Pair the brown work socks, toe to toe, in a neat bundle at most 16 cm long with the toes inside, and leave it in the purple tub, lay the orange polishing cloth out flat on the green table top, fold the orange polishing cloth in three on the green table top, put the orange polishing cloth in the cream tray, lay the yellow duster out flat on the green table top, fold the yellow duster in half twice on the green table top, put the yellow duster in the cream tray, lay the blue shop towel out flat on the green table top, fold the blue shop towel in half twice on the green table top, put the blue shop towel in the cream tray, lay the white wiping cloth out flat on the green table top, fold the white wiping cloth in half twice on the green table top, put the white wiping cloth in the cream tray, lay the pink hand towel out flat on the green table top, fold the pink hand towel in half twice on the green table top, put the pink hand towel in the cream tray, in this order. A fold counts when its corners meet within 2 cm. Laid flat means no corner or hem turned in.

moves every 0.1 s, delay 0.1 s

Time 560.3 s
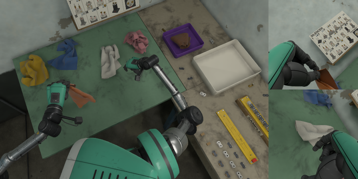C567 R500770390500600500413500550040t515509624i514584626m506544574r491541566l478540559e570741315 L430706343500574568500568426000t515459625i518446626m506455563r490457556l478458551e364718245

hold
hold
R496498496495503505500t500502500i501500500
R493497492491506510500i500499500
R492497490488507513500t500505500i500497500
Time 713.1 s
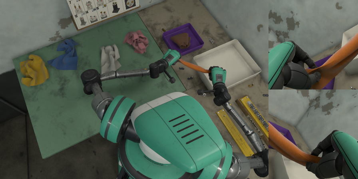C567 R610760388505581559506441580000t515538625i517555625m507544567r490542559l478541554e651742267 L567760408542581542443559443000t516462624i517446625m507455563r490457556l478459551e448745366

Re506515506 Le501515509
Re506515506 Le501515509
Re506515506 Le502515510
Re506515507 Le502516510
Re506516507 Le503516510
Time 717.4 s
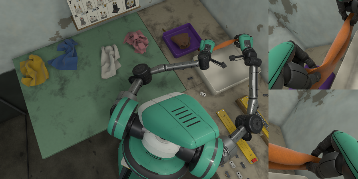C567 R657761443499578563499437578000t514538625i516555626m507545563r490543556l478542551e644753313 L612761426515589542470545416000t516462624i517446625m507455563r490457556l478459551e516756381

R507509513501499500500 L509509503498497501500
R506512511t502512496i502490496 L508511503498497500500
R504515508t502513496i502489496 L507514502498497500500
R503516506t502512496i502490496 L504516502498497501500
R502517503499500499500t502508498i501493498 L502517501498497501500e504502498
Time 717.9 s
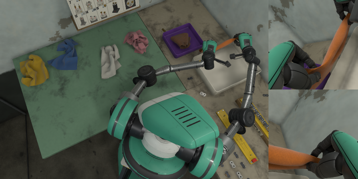C567 R659768448498577563498437577000t514538625i517554625m507545563r490543556l478542551e637754320 L616767428512591539474541413000t516462624i517446625m507455563r490457556l478459551e521757378

R501518501t501507498i500495498m500499502r500500501l501500501 L501518500498498501500
R500520500499500500500m500499503r500499502l501499502 L500520500498499500500
R500520500499500500500r500499503 L500520500497499500500
R500513499l500499502 L500513500
R500506499m499500501 L500505499
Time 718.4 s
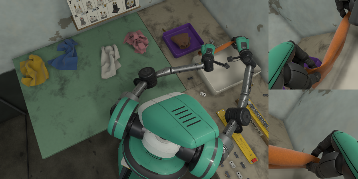C567 R659777449498579562497438579000t514538625i516555625m507544566r490542559l478540553e635757321 L616776428510593536476537410000t516462624i517446625m507455563r490457556l478459551e522759377

hold
hold
hold
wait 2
R501498499 L501499499
hold
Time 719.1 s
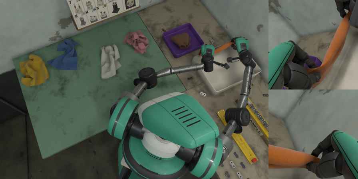C567 R659777449498579562497438579000t514538625i516555625m506544566r490542559l478540554e635758321 L616776428510593536476537410000t516462624i517446625m507455563r490457556l478459551e522759377

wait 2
Rm500500501
L500499499
R502500496 L501499496
R503500493499500500500 L503499492
R504500491 L504500490499500501500e503496499
R503500492 L505501491
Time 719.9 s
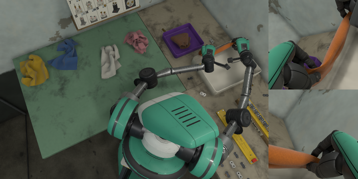C567 R660777447498579561497439579000t514538625i516555625m506544567r490542559l478540554e637758319 L617776426510593536476537410000t516462624i517446625m507455563r490457556l478459551e523759376

R503501493499500500500 L504501493e502493500
R502502494 L503502493499500500500
R502503495 L502502495499500500500e501493501
R502505496499500500500 L502504495
R501506498 L502505496499500500500e501494501
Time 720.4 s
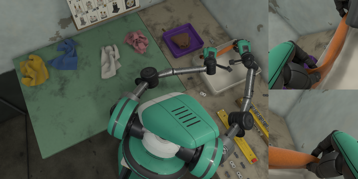C567 R662778444498580560497440580000t514538625i516555625m506544567r490542559l478540554e639759316 L619778423509593534476536410000t516462624i517446625m507455563r490457556l478459551e524756376

R501509498499500500500 L502508496499499500500
R500510498 L501508498499499500500e502496501
R501509498499500500500 L501509497499499501500
R501509498 L500508498e501496501
R501508498500499500500 L501508497
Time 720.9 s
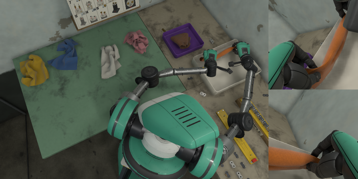C567 R663783443498581559497441581000t514538625i516555625m506544567r490542559l478540554e639761316 L620782421508594533477534409000t516462624i517446625m507455563r490457556l478459551e525755376

R501509498 L500508499500499500500e500496501
R501509498 L501509498
R500509498500499500500 L501509498500499499500e501496501
R500507499 L500508498
R500504499 L499504500500499500500
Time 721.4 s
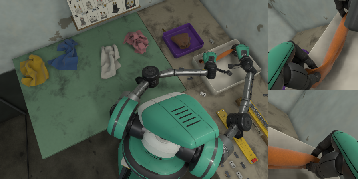C567 R663787442497581559496441581000t514538625i516555625m506544567r490542559l478540554e638763316 L621786420508594533478534409000t516462624i517446625m507455563r490457556l478459551e525753376

L499502500
hold
hold
R500500500
R501501499 L501501499e500497500
R502503498501499500500 L502503497501500500500
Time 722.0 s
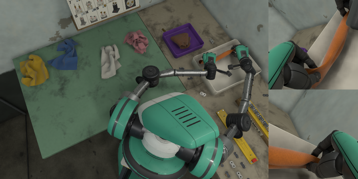C567 R663788442497581559496441581000t514538625i516555625m506544567r490542559l478540554e638763316 L620787420508594533479534408000t516462624i517446625m507455563r490457556l478459551e525753376

R503505496501498500500 L503505496502499499500e502496499
R503506496502498501500 L503506495
R503505496 L503505496502499500500e504496498
R503506496502498500500 L503505495
R504505495 L504505495502499500500
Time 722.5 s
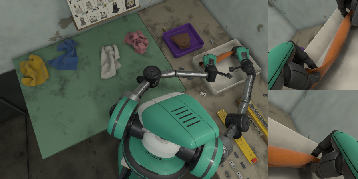C567 R665791440495579561494439579000t514538625i516555625m506544567r490542559l478540554e637766315 L622790419508593536480537409000t516462624i517446625m507455563r490457556l478459551e527752375

R504506494502498500500 L504506494
R505505494 L504507494501499499500
R504506493502498500500 L504506493502499499500
R504506493502498500500 L504505493
R505506493 L504504493502500500500
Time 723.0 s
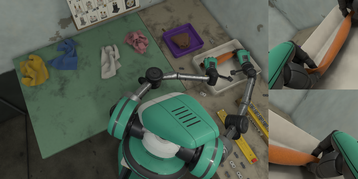C567 R667794437493577563491437577000t514538625i516555625m506544567r490542559l478540554e637768314 L624793416508592538482539410000t516462624i517446625m507455563r490457556l478459551e530754373

R504504494501499500500 L504504493502499500500
R504503494501498500500 L504504493
R503503494 L503504494501499500500
R504505494501499501500 L503503495501499500500
R503505495501499501500i501493498 L503503496
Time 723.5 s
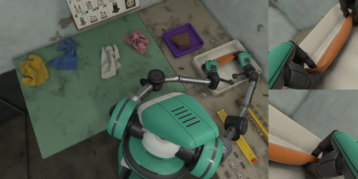C567 R668795435492576565490435575000t514538625i516555625m506544567r490542559l478540554e637769313 L626795413508591541483542411000t516462624i517446625m507455563r490457556l478459551e533755371

Ri501494498m500500499
L501501500
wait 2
Rl501500500
Rm500500501
L502501501
L503501501
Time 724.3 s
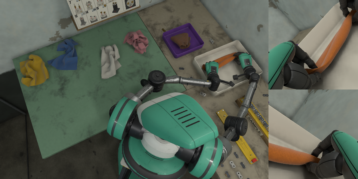C567 R669795434491575566489434574000t514538625i516555625m506544567r490542559l479540554e637769313 L626796412508591541484542411000t516462624i517446625m507455563r490457556l478459551e533755370

hold
hold
hold
R502506500496501500500
R502505500493501499500
R502502501492501499500
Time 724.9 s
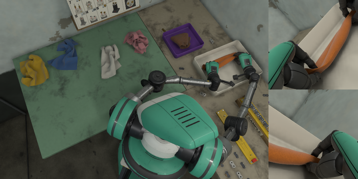C567 R669796434491577564490436576000t514538625i516555625m506544567r490542559l479540554e638769313 L627796412508591541484542411000t516462624i517446625m507455563r490457556l478459551e533755370

R501499501492501499500e505486502
R499496501492500499500
R498495501493500499500
R498497501493501499500
R499498501493501499500
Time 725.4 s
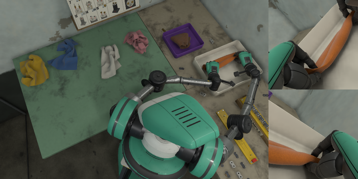C567 R669796434493584553489446584000t514538625i516555625m506544567r490542559l479540554e639762315 L627796412507591541484542411000t516462624i517446625m507455563r490457556l478459551e533755370

hold
R500499500498500500500
R500500500
hold
hold
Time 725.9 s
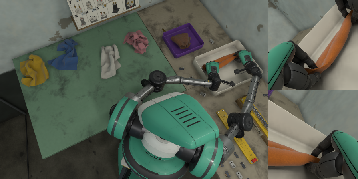C567 R669795434494587548489451587000t514538625i516555625m506544567r490542559l479540554e639761316 L627796412507591541484542411000t516462624i517446625m507455563r490457556l478459551e533755370

hold
hold
L499500499
L498500499
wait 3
Rt501506498r500500501l500500501 L500499500t499492498i501508497m500500501
Rt501503499i500498499m500499503r500499503l500500502 Lt499497499i500503499m500502503r500501502l501502502
R499499500499500500500t501495500i499506500m500499505r500499505l501498503 Lt499505500i499494500m500503507r500501505l501502505
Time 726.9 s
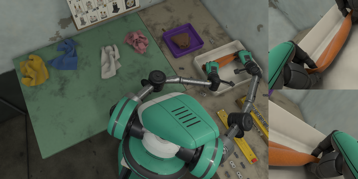C567 R669795434494587548489451587000t514538625i516555625m506544567r490542560l479540554e639761316 L627796412507591541484542411000t516462624i516446625m507455563r490457556l478459551e533755370

Rt501498500i500503500m500501504r500500504l501498503 L500499500t499504501i499495501m500501509r500502505l501502507
R500499499t500492500i499508500m500500502r500500502l500499503 L501498500499500500500t499510501i499489501m500499507
R500499499t500497500i500503500m500500502r500500502 Lt499504500i499496500r500500502l500500503
R501498499499500500500t500493500i499507500 L501498500t500507500i500493500m499499502r500500502
R500498499t500498500i499502500r500499501l500501501 Lt500501500i500499500r500500502l500500501
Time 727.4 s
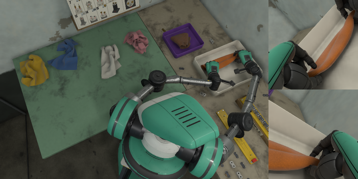C567 R669795434494588547489452587006t515532625i516562625m506544573r490541565l479538559e639760316 L627795412507591540484541410008t515470624i515437625m507456573r490459563l479461558e533755370

R500498497t500493500i499507500 L501498499499499500500t500506500i500494500r500500502
R501499495499500500500t500498500i500502500 L502498497498499500500t500502500i499498500r500500502
R503498493t500493500i500507500 L504498495t500506500i499494500
R503497492t500498500i500502500 L505498493498499500500t500502500i500498500r500501501
R503498491499500500500t501496500i500504500 L506498492t500504500i500496500
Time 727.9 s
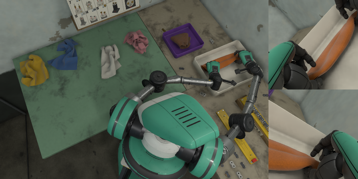C567 R670794432494589546490454588017t515524625i515569625m506544574r490540566l479539559e641761313 L628795411507592539484539409018t515476624i515430626m506456574r490459565l478461559e535754368

R502498490 L506497491498499501500t500502500
R502497490t500498500 L505497492
R502496491 L505496492500500500500
R502495491 L504495492
R502495491 L504494492
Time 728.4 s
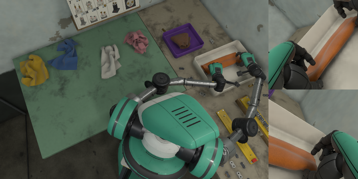C567 R671793427494589545489454588021t515522625i515572625m506544574r490540566l479539559e645762308 L631793407506593537485537408022t515478624i515428626m506456574r490460566l478461559e538753365

R501494491 L503494493
R501492492 L503493493
R500489492 L503490493500501500500
R500486493 L502486493
R498482493500501499500 L500482494500501500500
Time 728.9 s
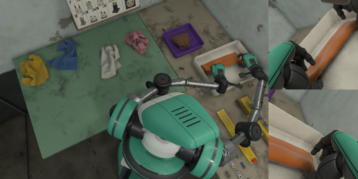C567 R672789423494589545489454588021t515522625i515572625m506544574r490540566l479539559e648761302 L633790403506593537485537409022t515478624i515428626m506456574r490460566l478461559e540752364

R497478493 L499478495500502500500e498488506
R497474493500501500500 L498475495e497482508
R497474494e508488491 L498474495500502500500e497479507
R498483496 L498482496
R499492498
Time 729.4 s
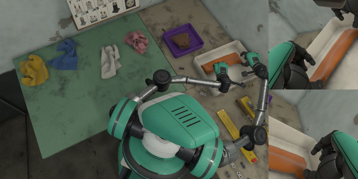C567 R671778420495589545491454588021t515522625i515572625m506544574r490540566l479539559e652757298 L632778401508593537482538409022t515478624i515428626m506456574r490460566l478461559e538744367

hold
hold
hold
R495495495501501500500 L490495504501504500500
R491490491502502500500 L480490507503508499500
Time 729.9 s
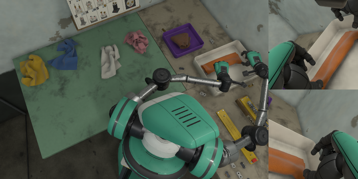C567 R670777419495589545491454589021t515522625i515572625m506544574r490540566l479539559e652757297 L632778400508593537482537409022t515478624i515428626m506456574r490460566l478461559e537744369

R489488487502503500500 L473487511504510498500
R489488487502503500500 L473487510503511498500e461495528
R490488487503502500500 L473487511503511499500
R490488488503502500500 L473488510503510499500
R490488488503502501500 L472489509503510499500
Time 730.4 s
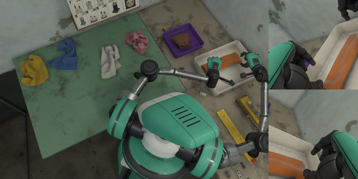C567 R666771413498587550494450587021t515522625i515572625m506544574r490540566l479539559e656755287 L620771406517590540467544416022t515478624i515428626m506456574r490460566l478461559e517743382

R491489489502502501500 L474489508503510499500
R494492493 L483492506
hold
hold
hold
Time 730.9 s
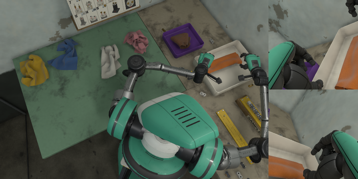C567 R662768410498586552497448586021t515522625i515572625m506544574r490540566l479539559e657754282 L611768408522588541459547422022t515478624i515428626m506456574r490460566l478461559e506743386

hold
L499499499500501500500
B499502505
B496505514
B493510526
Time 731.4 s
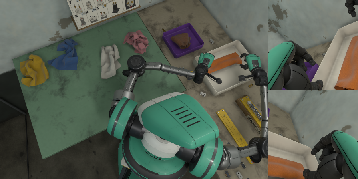C567 R661768411497586552496448586021t515522625i515572625m506544574r490540566l479539559e656754284 L610768409522588541459547422022t515478624i515428626m506456574r490460566l478461559e503743386

B489513537
B486517547
L498499500 B483520556
B482523564
B479525572
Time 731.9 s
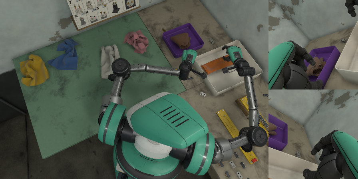C567 R629768427489586550483448584021t515522625i515572625m506544574r490540566l479539559e642754303 L579768417515588544471547416022t515478624i515428626m506456574r490460566l478461559e474743377

B477527578
B475529582
B475530585
B474530586
B475530586
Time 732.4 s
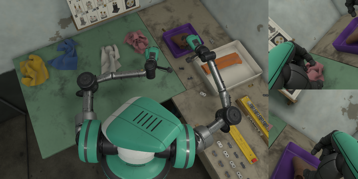C567 R566768443476586546460449576021t515522625i515572625m506544574r490540566l479539559e612754327 L520768419503588547496547412022t515478624i515428626m506456574r490460566l478461559e430743351

B475529584
B476528581
B477527577
B480525570
B482522563
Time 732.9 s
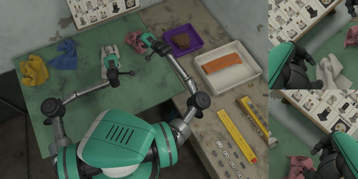C567 R500768440464586537441449562021t515522625i515572625m506544574r490540566l479539559e577754342 L462768405490588546520547414022t515478624i515428626m506456574r490460566l478461559e396743315

B484519554
B487516545
B490513534
B494509523
B497505512
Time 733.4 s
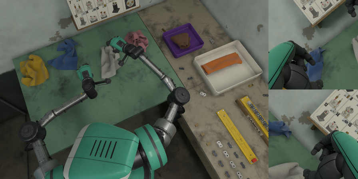C567 R463768430459586531431449551021t515522625i515572625m506544574r490540566l479539559e558754346 L432768389482588543534547418022t515478624i515428626m506456574r490460566l478461559e382743293

hold
R502501501
hold
hold
hold
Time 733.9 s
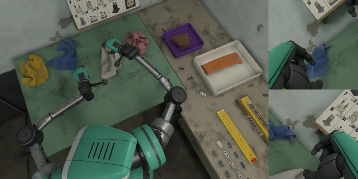C567 R460768430458586530431448551021t515522625i515572625m506544574r490540566l479539559e557754346 L430768388482588543535547419022t515478624i515428626m506456574r490460566l478461559e382743292

hold
hold
R492500496494501504500 L485502496500501500500
R483500492488501507500t500499500i500501500 L468504493500502500500
R478501490484501509500 L458505491500503500500
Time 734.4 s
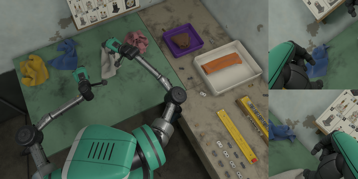C567 R459768429456586526433449554021t515522625i515572625m506544574r490540566l479539559e555755347 L427768387482588543534547419022t515478624i515428626m506456574r490460566l478461559e377744288

R478500490484502509500 L459504490500504500500e471501472
R480501490484502510500 L461504490500504500500
R480501490485502510500t500499500 L461505491500503500500t500501500i500499500
R480501489484502509500 L461506491500503500500
R478501489484502509500 L461505491500503500500e480499470
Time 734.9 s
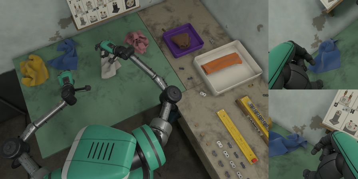C567 R447769422442582504443456569023t515521625i515573625m506544574r490540566l479539559e549757349 L406771383484588544529547417022t515479624i515427626m506456574r490460566l478461559e364745274

R478501489484502509500 L460504490500503500500
R478502489485502510500i500501500 L461504490500503500500
R479502490485502510500 L461505490500503500500
R480502490484501510500 L460504490500503500500
R480502490484501509500 L460505490500503500500e489497472
